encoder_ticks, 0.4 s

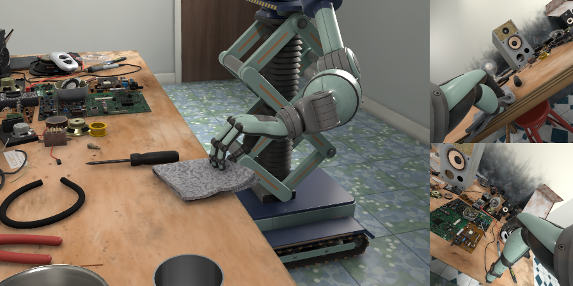R joints 97 16 -77 107 -117 102 -95, 506 30 278, 0 0 -100, 100 0 0, 96, tips 15 -12 123, 21 106 124, 4 106 125, -13 107 122. L joints 2 43 44 61 96 -55 -74, 470 712 19, 60 -1 -80, -80 3 -60, 5, tips 15 -37 125, 22 -57 127, 4 -56 127, -12 -51 121. Torso joints 286. Camera 721 1451 404, -28 -87 -41, -95 30 2
3153,2225,1175,3270,713,3209,972,96,15,-12,123,21,106,124,4,106,125,-13,107,122,2068,2534,2546,2746,3136,1418,1208,5,15,-37,125,22,-57,127,4,-56,127,-12,-51,121,286

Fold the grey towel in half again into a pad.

3153,2224,1174,3269,713,3209,971,96,15,-12,123,21,106,124,4,106,125,-13,107,122,2086,2657,2420,2779,3018,1403,1451,0,17,-56,117,20,-42,121,5,-48,123,-12,-49,120,286
